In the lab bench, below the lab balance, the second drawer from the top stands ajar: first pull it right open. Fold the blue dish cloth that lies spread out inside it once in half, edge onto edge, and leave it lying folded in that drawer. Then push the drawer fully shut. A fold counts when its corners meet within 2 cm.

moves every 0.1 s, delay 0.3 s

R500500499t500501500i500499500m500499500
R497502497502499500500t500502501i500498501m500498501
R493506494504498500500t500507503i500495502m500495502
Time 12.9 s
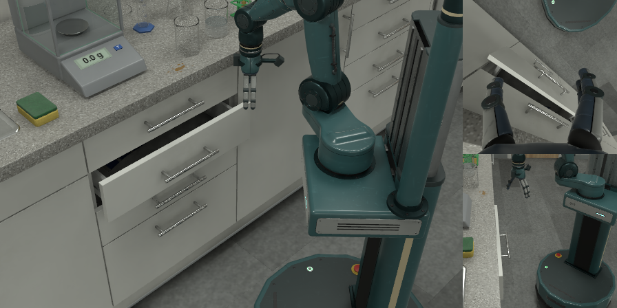C540 R513745617500600500498500400106t500437622i510562623m490562623e550658584

R488512489508496500500t500504500i500496500m500496500
R482518484512494500500t500503499i500496499m500496499
R478522480515493500500t500505499i500498499m500498499
R477523479516492500500t500507501i500495501m500495501
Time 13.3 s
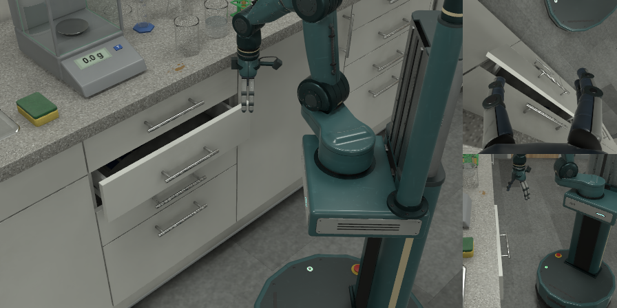C540 R511747616500600504500504400105t500440624i510560624m490560624e549658583

R477523479516492500500t500501499i500498499m500498499e468504492
R477524479516492500500t500507499i500490499m500490499e463508494
R477524480516492500500t500508499i500491499m500491499e459513491
R477523480516492501500t500509499i500490499m500490499e459519485
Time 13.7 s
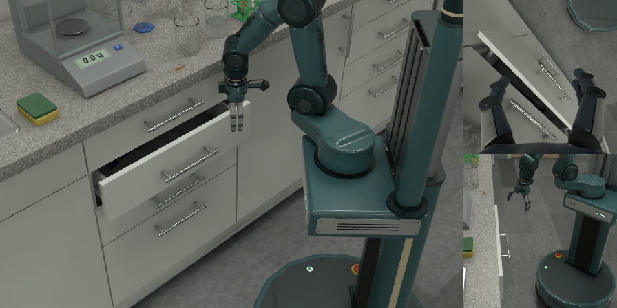C540 R502757608498596526511526404094t500447624i510555624m490555624e540659578

R477522480516492502500t500507500i500490500m500490500e462525479
R477523480516492502500t500505500i500494500m500494500e463530473
R477524480516492501500t500505500i500494500m500494500e464533468
R477524480516492501500t500507500i500494500m500494500
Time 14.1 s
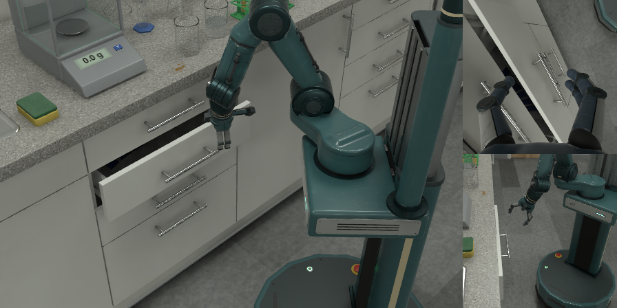C540 R492767599494587549523549416075t500455622i510544623m490544623e522664574

R478523480516492501500t500508500i500489500m500489500
R478523480516492500500t500508500i500494500m500494500
R477525482515492500500t500507500i500489500m500489500
R478526485514492501500t500509500i500495500m500495500
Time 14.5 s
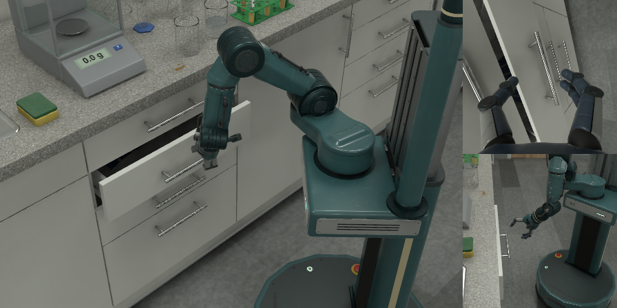C540 R481778591485573567531568434060t500461623i510536623m490536623e506679560

R482523494511494501500t500505500i500495500m500495500
R486520506507496500500t500505500i500496500m500496500
R490517515503497500500t500503499i500497500m500497500
R493514520501499500500t500511497i500492498m500492498
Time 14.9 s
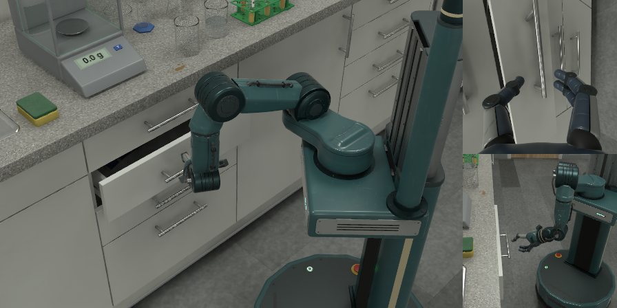C540 R471789583476556580537581455042t500471623i510527623m490527623e495698544

R495511519t500504499i500497499m500497499
R497508514t500510498i500493499m500493499
R499504508t500497501i500502501m500502501
R500501503
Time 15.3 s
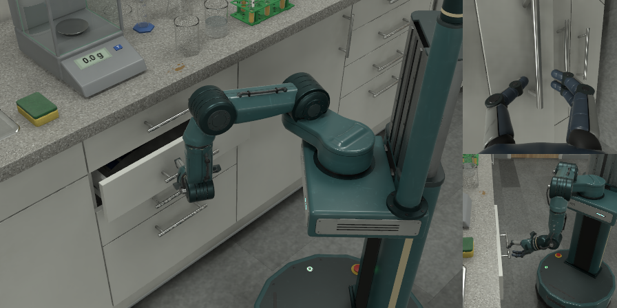C540 R466796590475552582539583460029t500478621i510521622m490521622e490709546

hold
Rt500499501i500500501m500500501
Rt500504500i500496500m500496500
Rt500504500i500495500m500495500
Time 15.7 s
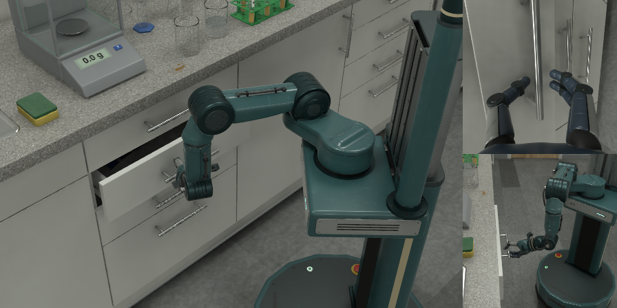C540 R466797593475552582539583460029t500478622i510521623m490521623e489711550

Rt500505500i500495500m500495500
Rt500504500i500495500m500495500
Rt500504500i500495500m500495500
Rt500504500i500495500m500495500
Rt500504500i500495500m500495500
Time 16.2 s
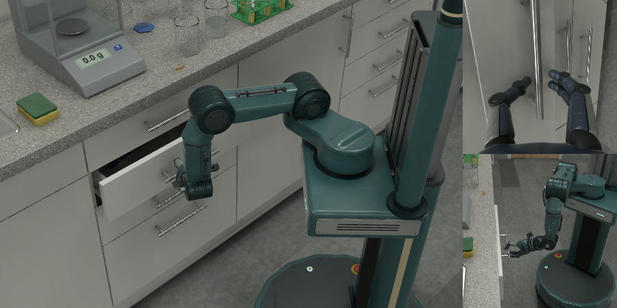C540 R466797593475552582539583460023t500481622i510518623m490518623e490711550

Rt500504500i500495500m500495500
Rt500504500i500495500m500495500
Rt500499500i500495500m500495500
Rt500499500i500499500m500495500
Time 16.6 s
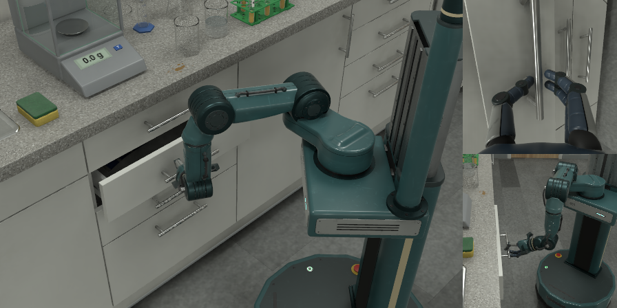C540 R466797593475552582539583460013t500486622i510512623m490512623e490711550

Rm500494500
Rt500508497i500494497m500496497
Rt500516493i500487494m500491494
Rt500519491i500484493m500489493
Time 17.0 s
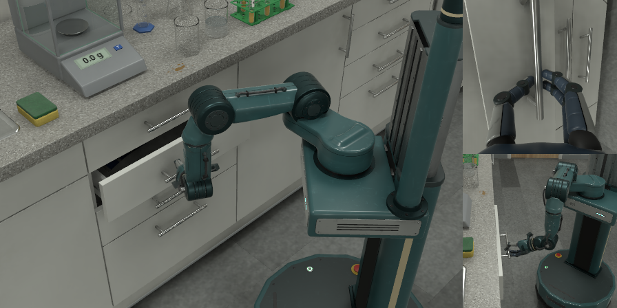C540 R466797593475552582539583459008t500486622i510509624m490507623e490711550

Rt500519491i500484492m500488494
Rt500521489i500481491m500487493
R504499496t500523486i500480489m500485491
R509499491
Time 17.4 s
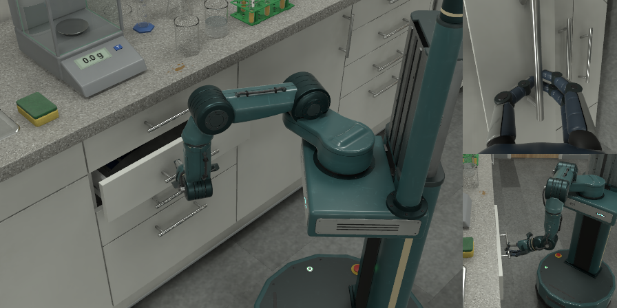C540 R465798593475552582539583459002t500489621i510508623m490503621e489711550

R515499484t500523486
R522499477i500480490m500486492
R528499470
R533499464
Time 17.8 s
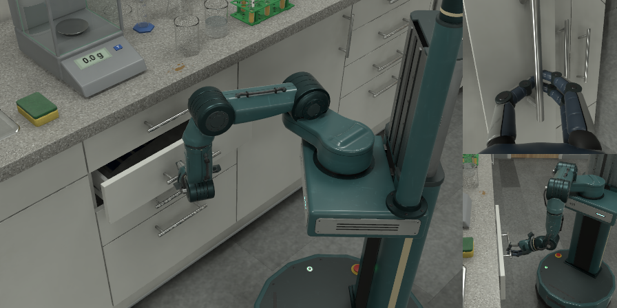C540 R467798591475552582539583459000t500491621i510507623m490502621e490711549

R536498461
R536498461t500516490i500483490m500489494
R536498461
R536498461m500489494
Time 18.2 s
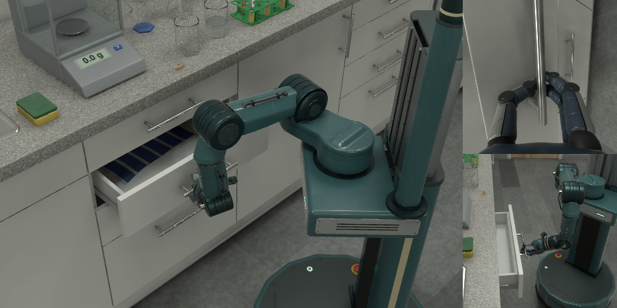C540 R480798578474552581539583459000t500498618i510504622m490498619e494711535

R536498462i500482491
R536498462m500489494
R535498462
R535498462t500515490i500482490m500488494
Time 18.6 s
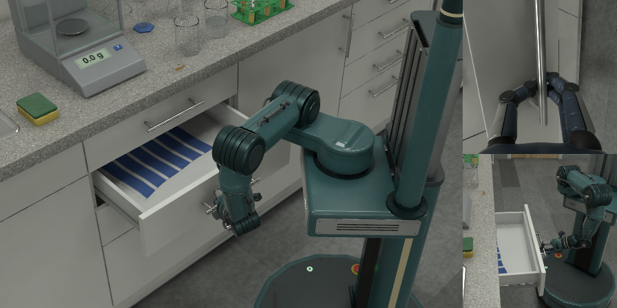C540 R495798562474552581538583460000t500499618i510504622m490498619e505711514

R536498461
R536498461t500516490
R535498462m500488493
R535498463i500481489
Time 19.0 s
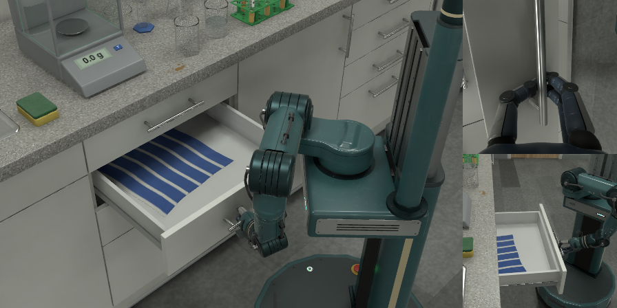C540 R510798546474552582538583460000t500499618i510503622m490497619e522712496

R532498466
R528498470
R521498478
R514498486m500488493
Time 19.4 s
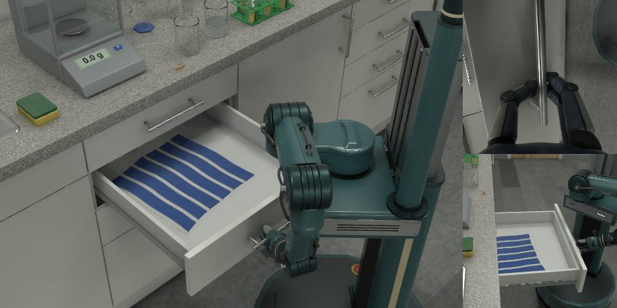C540 R525798531474552581539583460000t500499618i510503622m490497620e539711485

R507498493t500515490
R503498498500500500500
hold
hold
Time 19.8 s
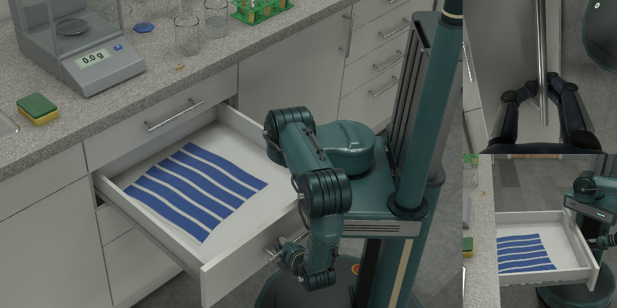C540 R533798523474552582539583460000t500500618i510503622m490497620e547711481

R502498499
R503498497
R505498496
R506498495
R505498495
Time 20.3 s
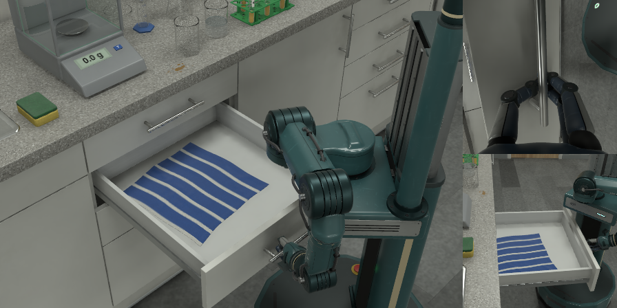C540 R533798522474552582538583460000t500500618i510503622m490497620e547711481

R505498495
R505498495
R505498495
R506498494i500481489m500488493
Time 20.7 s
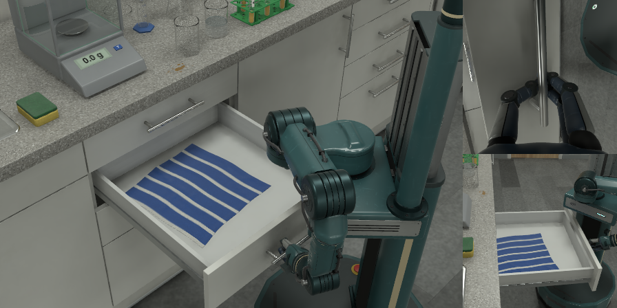C540 R535798521474552582538583460000t500500618i510503622m490497620e548711480

R501499500500500500500t500516489
Rm500488493
Rm500487493
Ri500482490
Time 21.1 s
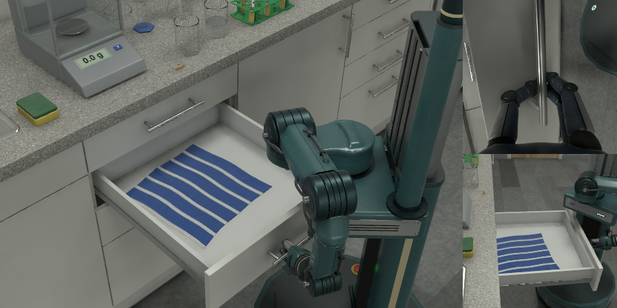C540 R535798520474551582538583460000t500500619i510503622m490496619e549712479

hold
hold
R501500501m500487492
hold
R501499500t500516489i500482489
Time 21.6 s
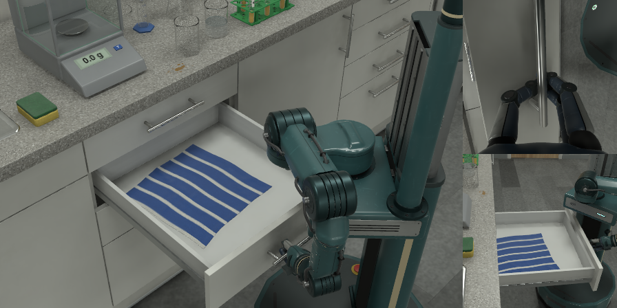C540 R535798520474551582538583460000t500500618i510501622m490496620e549712480

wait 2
R501500501
hold
Ri500483490
R500499500m500489493
Rt500511494i500489494m500493496
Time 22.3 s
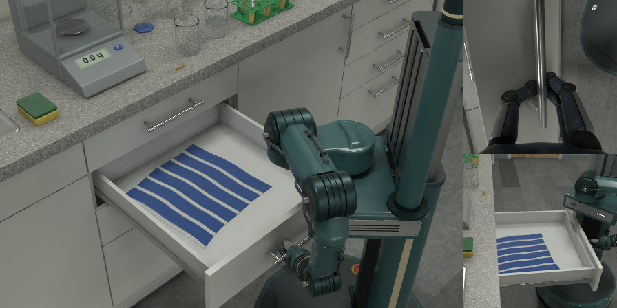C540 R535799521474551582538583460000t500501618i510500622m490494619e549712480

Rt500502499i500497499m500498499
Rt500499500i500501500m500501500
Rt500498500i500502500m500502500
Rt500497500i500503499m500503500
Rt500493501i500507500m500509501
Rt500484503i500515500m500515502
Ri500514501m500516503
Rt500485504m500518505
Ri500505501m500513503
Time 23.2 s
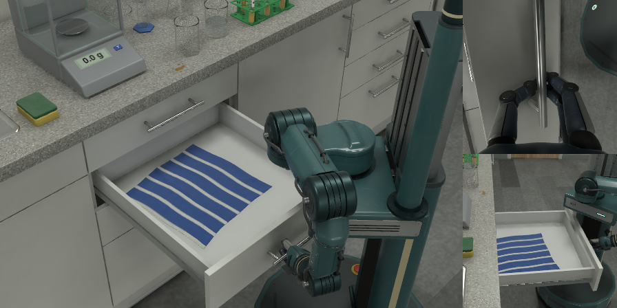C540 R535798520474551582538583460000t500498618i510504622m490497619e549712480

Rt500496501i500503500
hold
R501498499i500501500
R503493493
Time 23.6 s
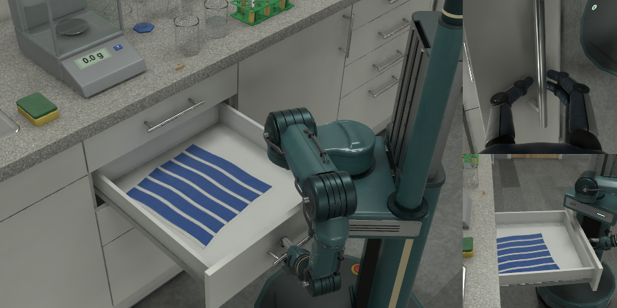C540 R535798520474551582538583460019t500483622i510517623m490514623e549712480

R504488486499500499500
R502483480
R496479476498501497500
R484473474496502494500
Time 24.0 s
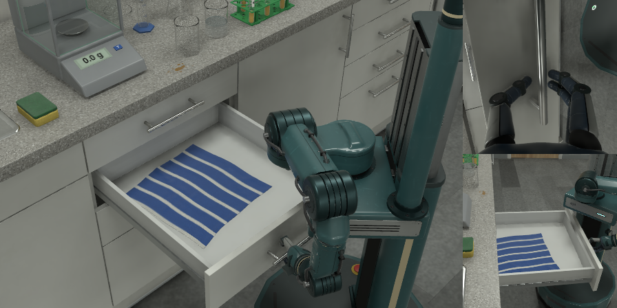C540 R536797519474551582538583460023t500481622i510519623m490518623e549711479

R474468475494503492500
R470466476494503491500
R470467478494503491500
R470468483493502491500
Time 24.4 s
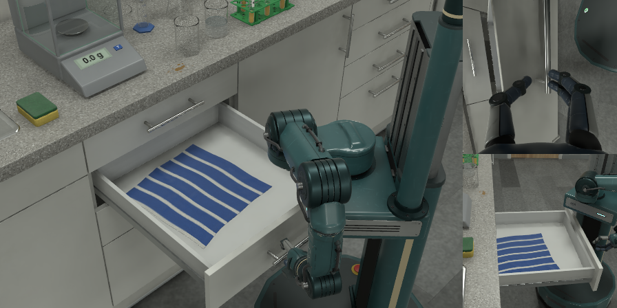C540 R533788508478556580542579456024t500481622i510519623m490519623e543701480

R472472494490500491500
R476481516488498492500
R482490535486497494500
R488497546485496495500
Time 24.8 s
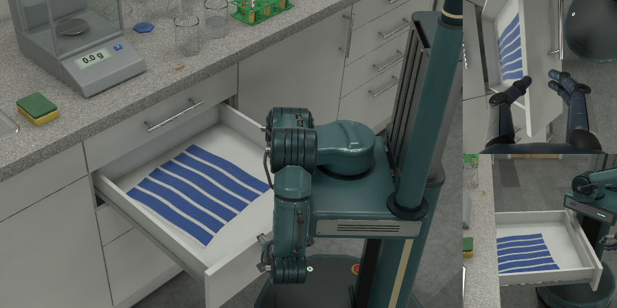C540 R521774498491566575551567446024t500481622i510519623m490519623e529688488

R490500550486495496500
R491500551486495496500
R492500552485495497500t500494500i500506500m500506500
R492501552485495497500
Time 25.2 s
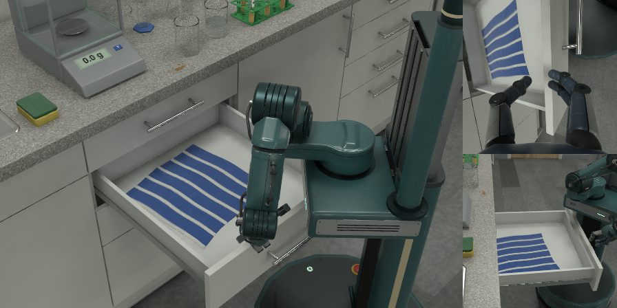C540 R512769510496581559560549437024t500481622i510519623m490519623e523675508

R491503552486495497500i500505500
R491508551486495497500t500491500i500509500m500509500
R492513549486495498500t500495500i500505500m500505500
R493520546487495499500t500488500i500512500m500511500
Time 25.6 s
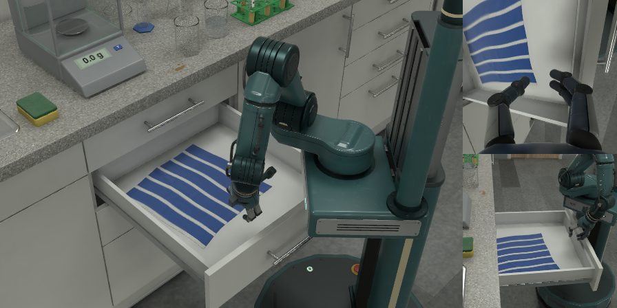C540 R507770532497592539567530433031t500477622i510522623m490522623e522666533

R493526544488495499500i500509500
R493529542488496499500t500493500e492523545
R493529539489496499500e496527546
R495528532491496500500e478523533
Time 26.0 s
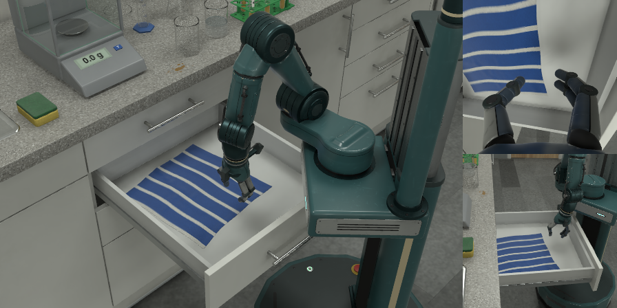C540 R503776553499598519573513433046t500469622i510530623m490530624e519666553

R496528522494497500500
R497528510497498500500m500501500
R499525503
R501518501
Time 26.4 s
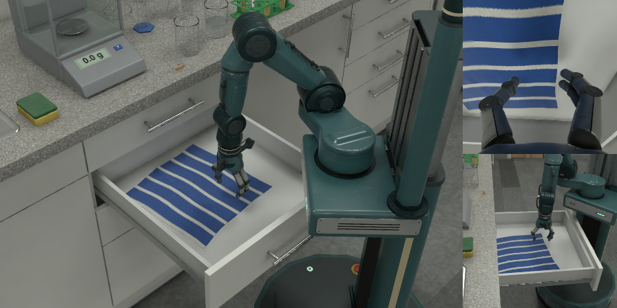C540 R500789570500600502577501436059t500462622i510536623m490536623e511676570

R501511500
R500506499
hold
hold
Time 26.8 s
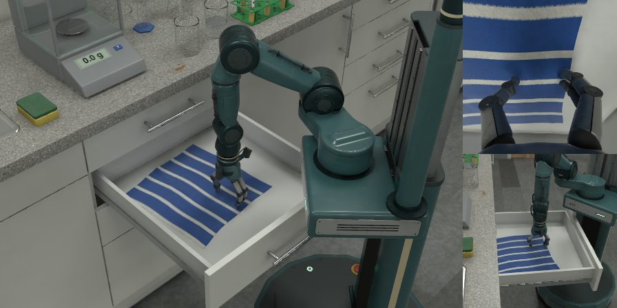C540 R499800573501600499578499438060t500462622i510537623m490536623e505686573

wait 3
R500500500
R500501500
hold
R501501500
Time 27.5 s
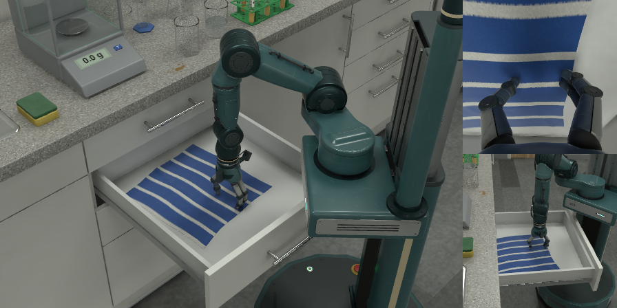C540 R499802573501600499578499438060t500462622i510537623m490536623e506688573

hold
R502500499
R507500496500501500500
R512501493500503500500
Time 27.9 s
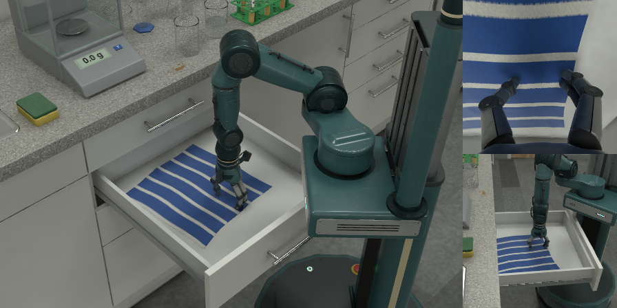C540 R499802573501600499578499438060t500462622i510537623m490536623e506689573

R517501491500504500500
R519501489500504500500m500501500
R519501489500504500500
R519501489500504500500m500502500
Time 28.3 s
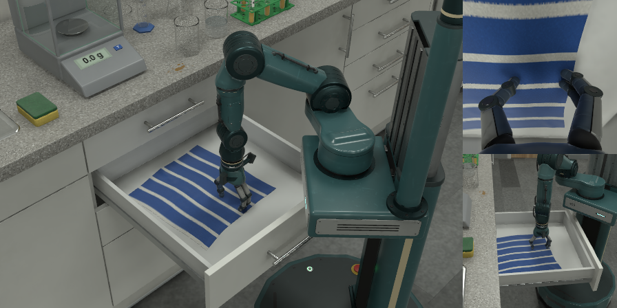C540 R502803571501600499576499435059t500462622i510536623m490536623e508689572

R519501489500504500500
R518502490501504500500
R515502492501503500500i500501500
R512501494500502500500m500502500
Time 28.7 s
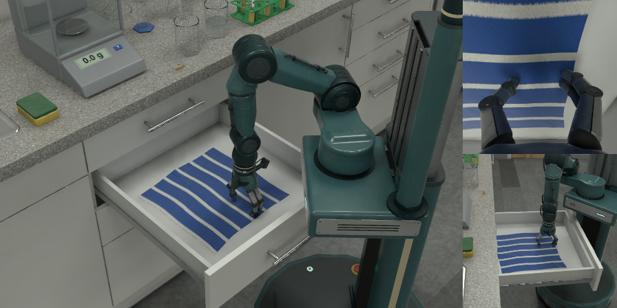C540 R511803566500600499572499431060t500462622i510536623m490536623e514689568

hold
Ri500502500
R501501500m500502500
hold
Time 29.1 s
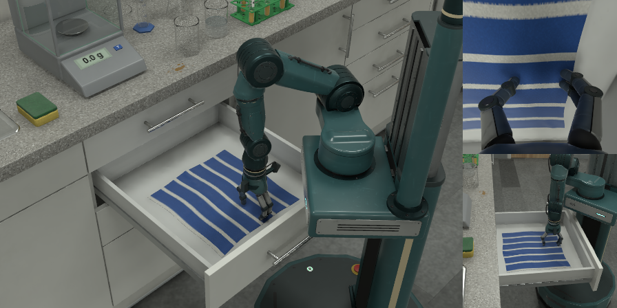C540 R516803563500600500570499428060t500462622i510536623m490536623e517688563

R500498500i500502501m500502500
R500494500
R500488499t500501500i500499500m500499500
R499480497t500506499i500494499m500494500
R495474491t500505500i500496500m500495500
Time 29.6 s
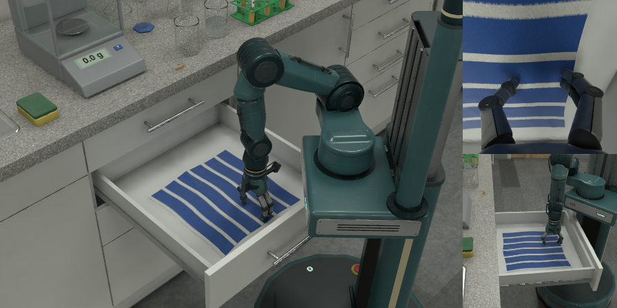C540 R516802563500600500569499428061t500462622i510538623m490538623e517688563

R489473480t500512500i500489500m500488500
R486478475t500503500i500497500m500497500
R491489484t500512498i500490499m500490499
R498497495t500504500i500496500m500496500
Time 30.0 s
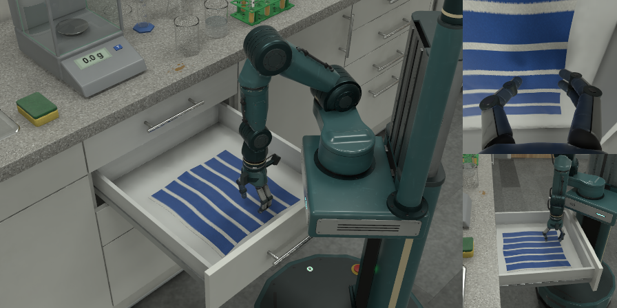C540 R515793560500600500569500428053t500467622i510534623m490533623e521680563

Ri500495500m500495500e487497495
Rt500504500i500496500m500496500e487498495
Rt500500501i500499500m500500501e486498495
Ri500499500m500499500e487498495
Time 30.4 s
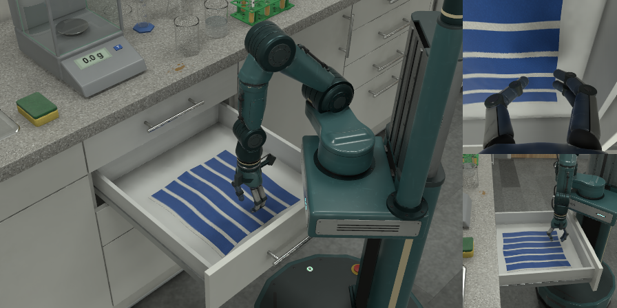C540 R512788554500600500569500428035t500476621i510526623m490525623e522675559

Rt500498500e487498495
Rm500499500e487498495
Re487498495
Re489498496
R499499497t500504500i500496500m500496500e489498494
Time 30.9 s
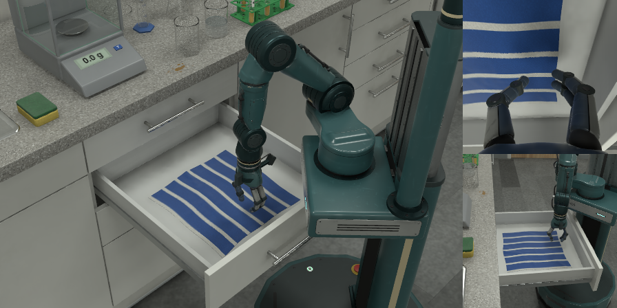C540 R512788554500600500569500428033t500476622i510524623m490524623e522675559

R491496484i500497500m500497500e487496486
R482494470t500502500i500498500
R482495468t500505499i500496499m500496499
R485497472499500500500t500513496i500489497m500489497
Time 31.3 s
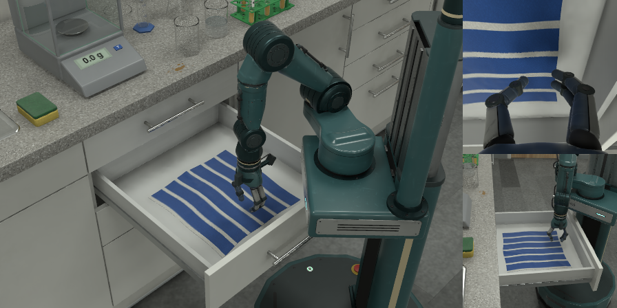C540 R512788553500600500569499428032t500476622i510523623m490522623e520675558

R486498476t500502500i500499500m500498500
R487497476t500497501m500502501
R486497475
R489497480500500499500i500502501e474493468
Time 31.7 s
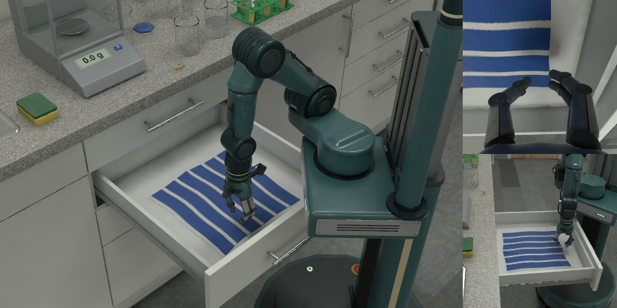C540 R504786541501600499569499428020t500483621i510518622m490517622e516674549

R493498487e468489466
R496499491e481494477
Re495499492
hold
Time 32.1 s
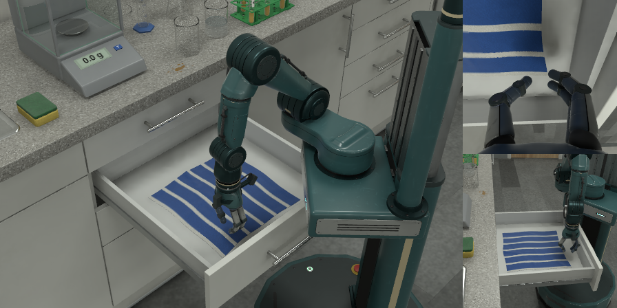C540 R499785531501600499569498428024t500481622i510519623m490518623e510673541

hold
R500505500500497501500
R500512499500495501500
R500520499500493500500
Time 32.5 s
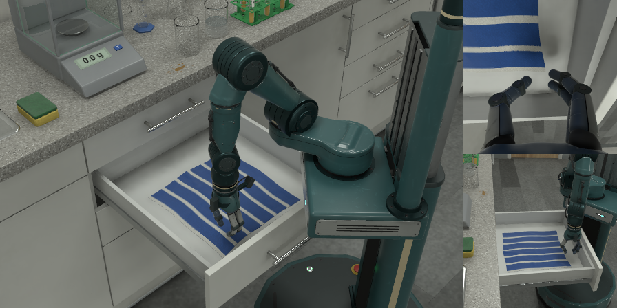C540 R498785529502600499570498428024t500480622i510519623m490519623e506672536

R501526499499491500500
R501526499499493500500
R501523499499496500500
R500518499
